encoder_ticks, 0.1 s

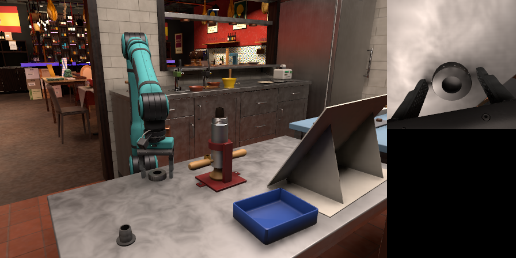R joints 21 -6 122 0 64 -160, 526 -174 13, 0 0 -100, -65 -76 0, 80. Base. Camera 1229 -555 380, -77 58 -26, 61 79 -1
2282,1978,3435,2049,2778,228,80,0,0,2048

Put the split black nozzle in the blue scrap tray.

2282,1976,3429,2049,2787,228,80,0,0,2048
